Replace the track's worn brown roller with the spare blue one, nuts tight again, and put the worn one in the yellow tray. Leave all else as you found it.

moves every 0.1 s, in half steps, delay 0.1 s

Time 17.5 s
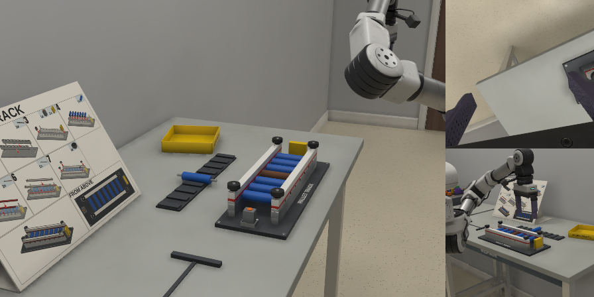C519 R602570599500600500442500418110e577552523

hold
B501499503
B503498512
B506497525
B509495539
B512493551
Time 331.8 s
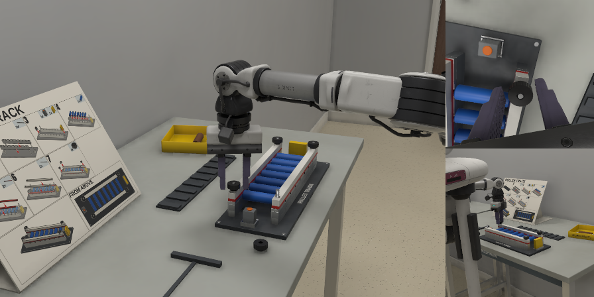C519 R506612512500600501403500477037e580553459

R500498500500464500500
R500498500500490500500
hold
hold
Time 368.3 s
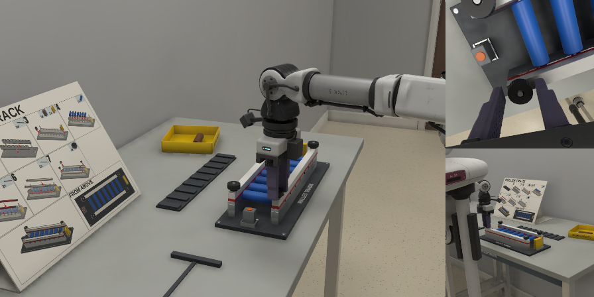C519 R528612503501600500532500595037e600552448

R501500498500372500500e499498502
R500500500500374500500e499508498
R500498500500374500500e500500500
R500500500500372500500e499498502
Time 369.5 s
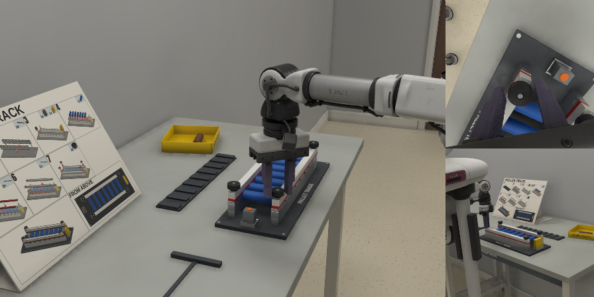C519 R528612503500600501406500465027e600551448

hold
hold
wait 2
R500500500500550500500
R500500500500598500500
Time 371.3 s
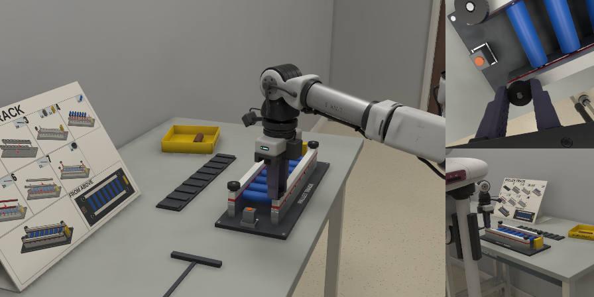C519 R528612504499600500566500575027e596567445

R503500497498628499500
R503500497498628499500
R501500496498628499500e502490501
R501500496498628499500
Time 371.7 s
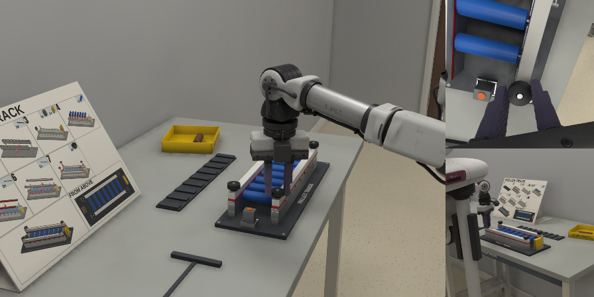C519 R528612504500600500599500484027e596568445

R501500496498626501500
R501500496498628501500e502494501
R501500498499628502500e504488501
R501500498500622500500
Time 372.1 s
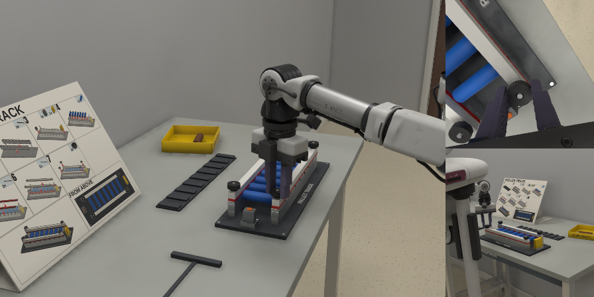C519 R528612503499600500550501414027e596567445

R502500499500580500500
hold
hold
R500500500498504499500
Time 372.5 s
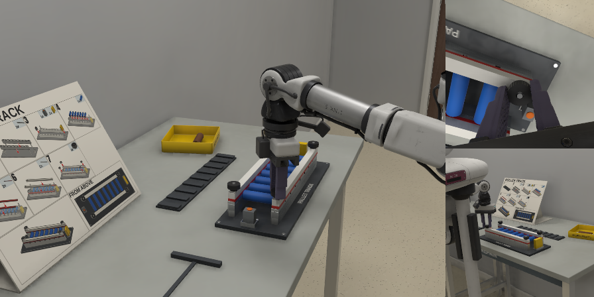C519 R528612503499600500519500402026e596569445

hold
hold
R500500500500502500515
hold
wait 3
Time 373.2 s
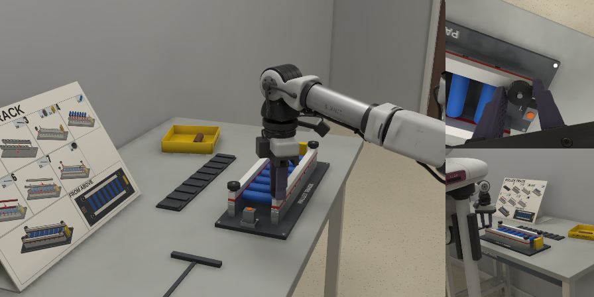C519 R528612503499600500518500402041e596569445

R500500500500502500500
R501492498
R501476498e503476503
R501466498500500500519e505462506
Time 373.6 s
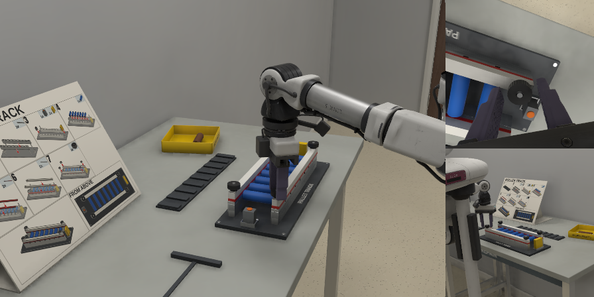C519 R528610503499600500517500401041e596567445

R500462500500498500500
R504454501500486500539
R510438501500468500500
R522426502500442500500
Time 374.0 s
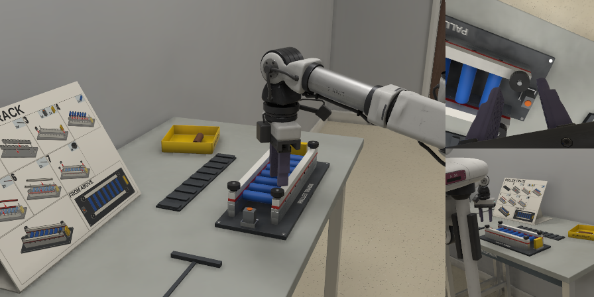C519 R529601503499600500527500404052e597560446

R529424506500416500500
R536426511500402500500
R539430509501398498500e547420518
R533440508501412498500e539438516
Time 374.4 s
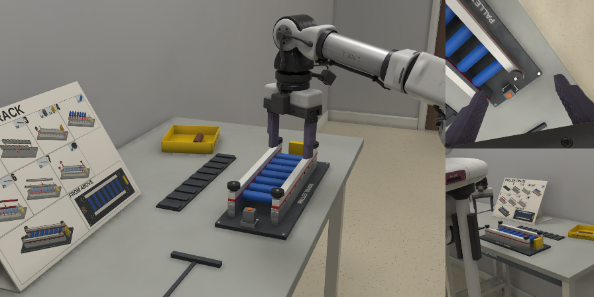C519 R536585505499600499579500438080e605545449

R523458507500436500500e519474506
R513478504500464500500e502500499
R506492502500484500500e499506498
hold
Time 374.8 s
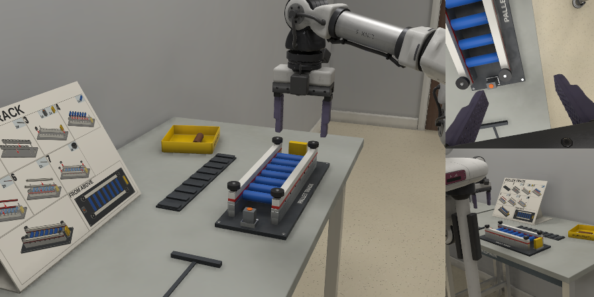C519 R540580506499600499594500466080e607542449

hold
hold
R500500500
hold
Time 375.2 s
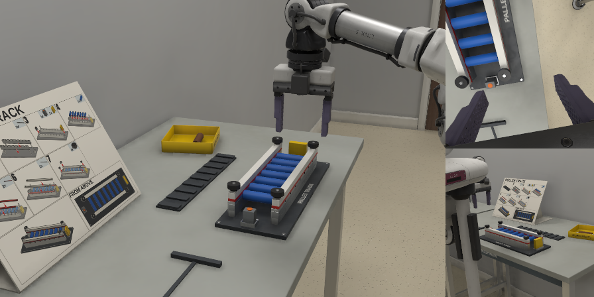C519 R540579506500600499594500466080e607542450

hold
hold
hold
hold
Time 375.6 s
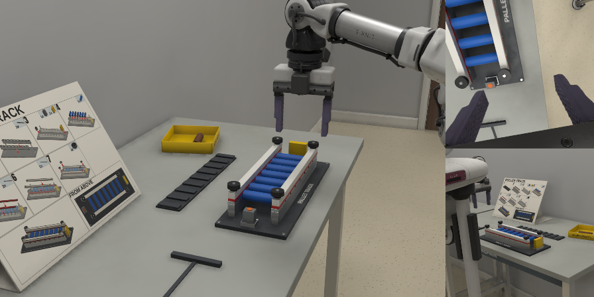C519 R540579506500600499594500466080e607542450

done
